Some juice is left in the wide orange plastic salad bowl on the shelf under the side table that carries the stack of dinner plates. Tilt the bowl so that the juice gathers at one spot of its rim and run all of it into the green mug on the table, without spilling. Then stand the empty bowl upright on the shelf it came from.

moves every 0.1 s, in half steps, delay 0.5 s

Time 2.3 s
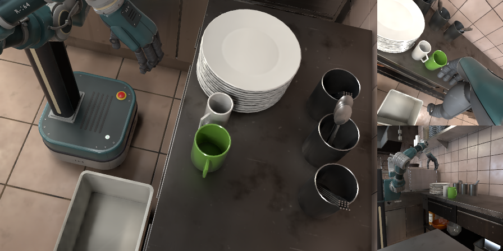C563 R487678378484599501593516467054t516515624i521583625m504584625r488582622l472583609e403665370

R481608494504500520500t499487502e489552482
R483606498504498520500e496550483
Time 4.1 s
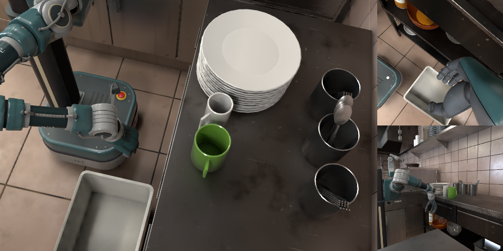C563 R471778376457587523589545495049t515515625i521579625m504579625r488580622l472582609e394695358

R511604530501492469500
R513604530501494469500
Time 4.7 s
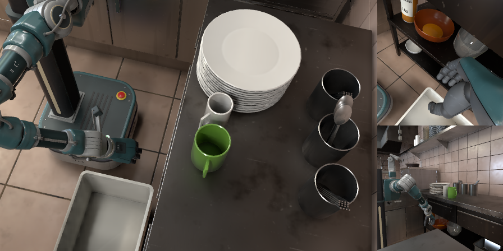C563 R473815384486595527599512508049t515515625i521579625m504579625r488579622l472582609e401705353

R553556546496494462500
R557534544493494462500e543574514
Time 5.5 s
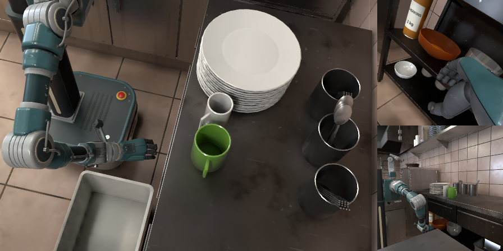C563 R490848399530592525592465517049t515515625i521579625m504579625r488579622l472582609e422742351

R524486513496500483500
R509492505
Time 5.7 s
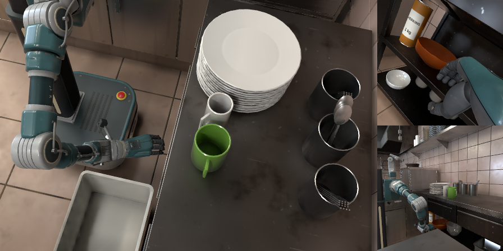C563 R496847402540589524588456519049t515515625i521579625m504579625r488579622l472582609e425747353

hold
hold
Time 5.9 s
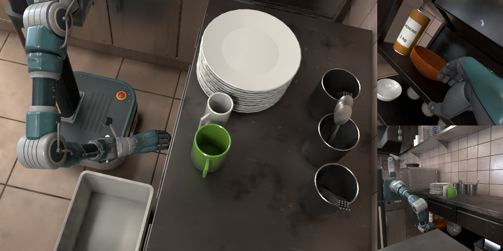C563 R505844406553582522579443522049t515515625i521579625m504579625r488579622l472582609e427751354

hold
hold
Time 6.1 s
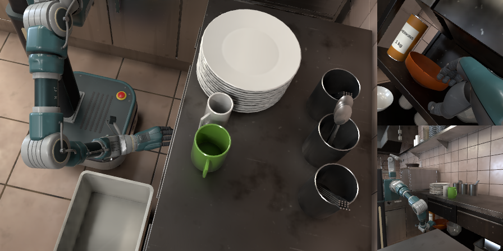C563 R510841407560577520574437523049t515515625i521579625m504579625r488579622l472582609e429754356

hold
R499498504
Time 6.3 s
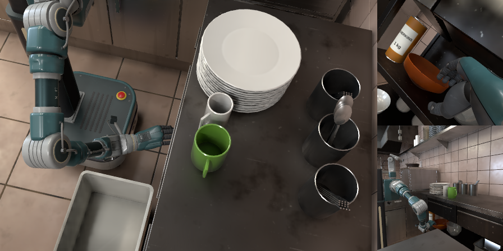C563 R510841408561577520573436524049t515515625i521579625m504579625r488579622l472582609e429755356

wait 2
R503500503t500502500r500499500
R521506510t500506500i500495500m500495500r500495500l500496500
R542510516
R563514523i500495500m500495500r500495500l500496500
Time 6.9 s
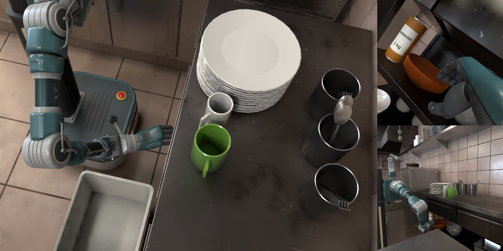C563 R510841408561577520573436524049t515515625i521579625m504579625r488579622l472582609e429755356

R574518525t500504499i500499500m500499500l500496500e548534524
R578520526t501514497i500494499m500497499e553534528
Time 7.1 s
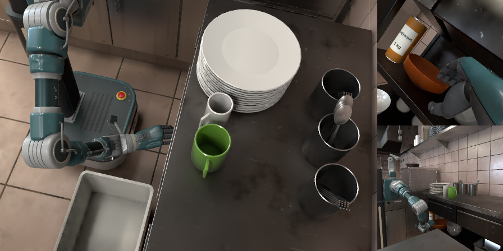C563 R510841408561577520573436524049t515515625i521579625m504579625r488579622l472582609e429755356

R573522526t500504499i500498500m500499500e550534531
R558528522t501509498i500494499m500497499
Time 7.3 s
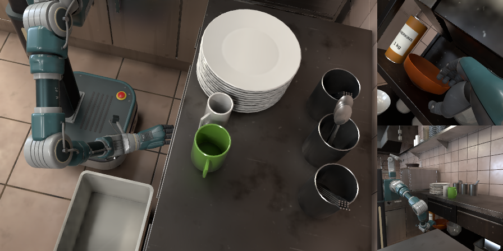C563 R513842409561577520573436524044t515518625i521576625m504577625r488577622l472580609e430756357

R544534517500502500500t500492502i500502501m500500501
R529538509t500493501
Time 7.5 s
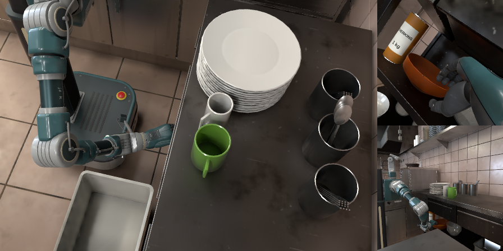C563 R520843411561577520573436524039t515520625i521574625m504574625r488574622l472578609e434759358

R520538507
R516536506
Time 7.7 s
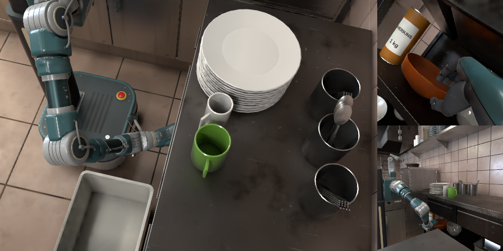C563 R529846414561577520573436524030t515527623i521571625m504573625r488573622l472575609e440763361

R513532506
R510528506
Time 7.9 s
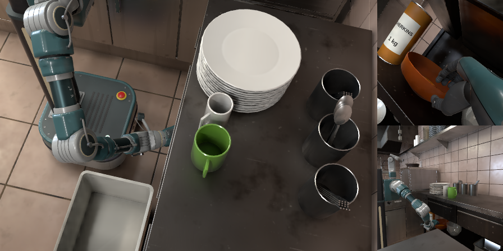C563 R535849416561577520573436524026t515529623i521569625m504572625r488573622l472575609e444766365

R509524505
R507522504
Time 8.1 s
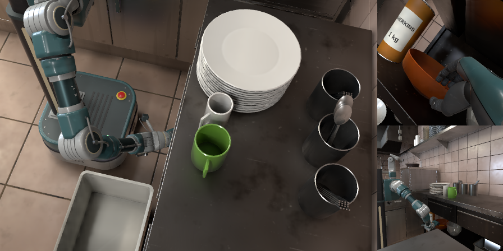C563 R538854417561577520573436523034t515523624i521572626m504573626r488573622l472575609e447770368

R507520504
hold
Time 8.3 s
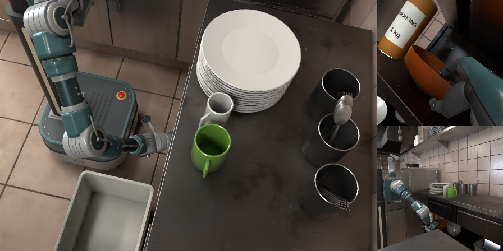C563 R540857417561576520573436523036t515521624i521572626m504573626r488573622l472575609e450772371

hold
hold
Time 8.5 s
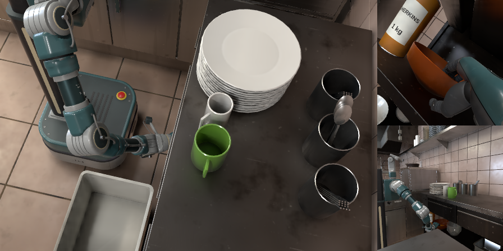C563 R541860418561577520573436523036t515521624i521572626m504573626r488573622l472575609e451775374

hold
Rt500503501i500494500m500494500r500495500l501500500
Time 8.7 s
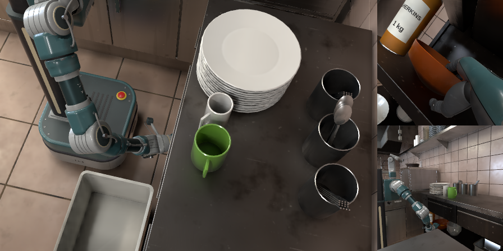C563 R542862418561576520573436523036t515521624i521572626m504573626r488573622l472576609e453776376

hold
Rt500504501i500493500m500494500r500495500l500499500
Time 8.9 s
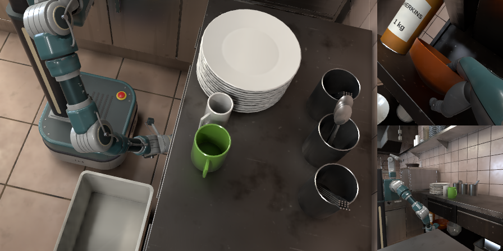C563 R542863418561576519573436523035t515522624i521572626m504573626r488573622l472576609e454777377

Rt499505500i500493500m500494500r500495500l499500500
Rt499506500i500499500m500494500r500495500
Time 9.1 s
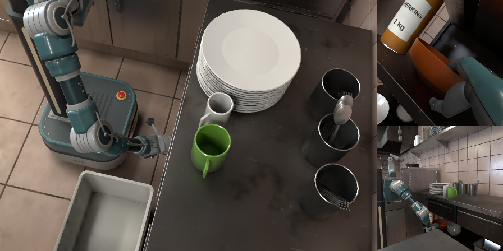C563 R542863418561577519573436523035t515522624i521572626m504573626r488573622l472576609e454777377

Rt500506500m500494500r500495500
Rt500505500m500494500r500494500
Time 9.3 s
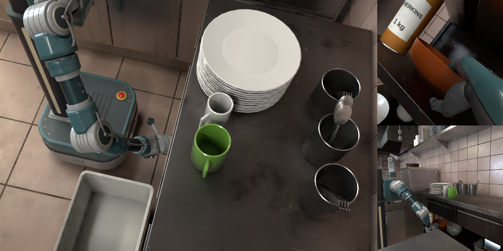C563 R542863418561577519573436524031t515524624i521569626m504570626r488571622l473577609e454777377

Rt500506499m500499499r500495500
Rt500506500r500494500
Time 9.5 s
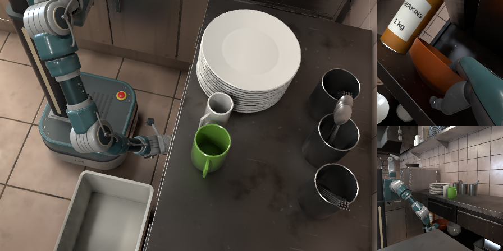C563 R542863418561577519573436523025t516526625i521566626m504566626r488568622l473577609e454777377

Rt500505500r500500499
Rt500504500
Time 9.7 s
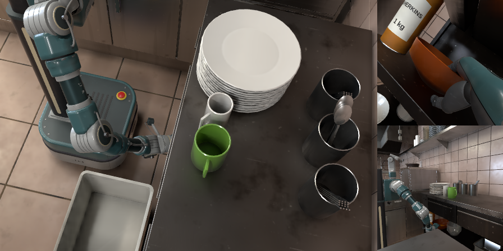C563 R542863418561577519573436523019t515529625i521564626m504563626r488565622l472577609e454777377

Rt500505500
Rt500505500
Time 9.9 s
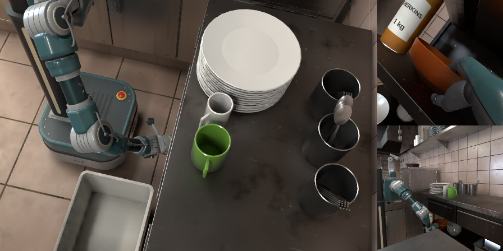C563 R542863418561577519573436523017t515532625i521565626m504562626r488562622l472577609e454777377

Rt500502500i500498500
Rt501509496i500492498m500497499l500499500
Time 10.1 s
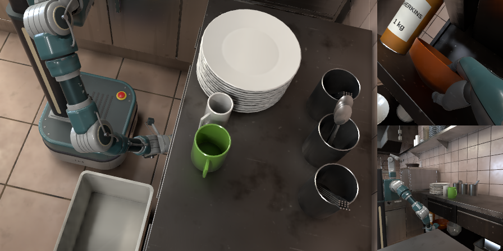C563 R542863418561576519573436523012t515536625i521566626m504562625r487561623l472577609e454777377

R497502500t503523488i499484495m500493497r500497499l500498500
Rt505535478i499478491m500488495r501495498l501497500
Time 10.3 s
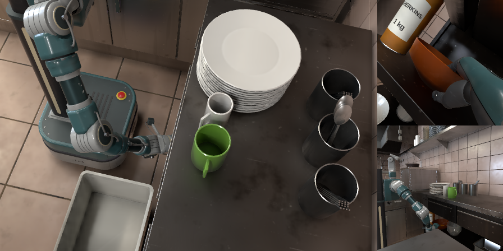C563 R542863418561576519573436523010t515538625i521566626m504562625r487562622l472577609e454777377

Rt505535476i499480491m501488494r501494498l501496500
Rt505534477i499480491m501487494l500496500
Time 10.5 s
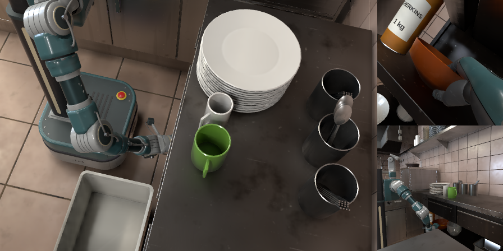C563 R542863418561577519573436523007t515542625i521566626m504562625r487562621l472577609e454777377

hold
Ri501481492l500497500
